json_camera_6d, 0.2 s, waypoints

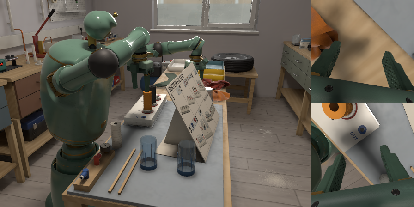R -61 -70 1131, 3 91 40, 79 22 -56, 56. L 222 -123 1479, 0 93 36, -96 9 -26, 68. Base. Camera 539, 0 -93 -36
{"right": {"position": [-0.061, -0.070, 1.131], "rotation": [0.607, -0.336, 0.720, 0.794, 0.225, -0.565], "gripper": 0.056}, "left": {"position": [0.222, -0.123, 1.479], "rotation": [0.273, 0.345, -0.898, -0.962, 0.094, -0.256], "gripper": 0.068}, "base": [0.000, 0.000, 0.000]}

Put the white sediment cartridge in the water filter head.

{"right": {"position": [-0.078, -0.043, 1.082], "rotation": [0.808, -0.128, 0.575, 0.585, 0.292, -0.757], "gripper": 0.056}, "left": {"position": [0.221, -0.123, 1.479], "rotation": [0.273, 0.346, -0.898, -0.962, 0.095, -0.256], "gripper": 0.068}, "base": [0.000, 0.000, 0.000]}
